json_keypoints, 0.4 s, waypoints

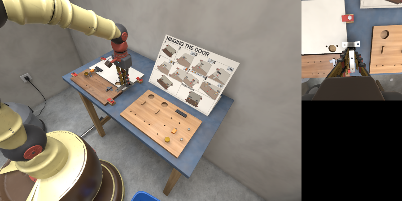R 533 12 68, 0 -1 -100, 0 -100 1, 17. Base. Camera 127 -486 642, 52 40 -76, 63 -78 2
{"arm": {"points": [533.2, 12.8, 188.2, 533.1, 30.1, 68.0, 533.1, -7.0, 68.4]}, "base": [0.0, 0.0, 0.000]}

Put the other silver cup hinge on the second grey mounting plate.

{"arm": {"points": [520.9, 91.2, 174.8, 520.6, 100.7, 54.7, 520.6, 80.7, 54.8]}, "base": [0.3, 0.1, 0.000]}
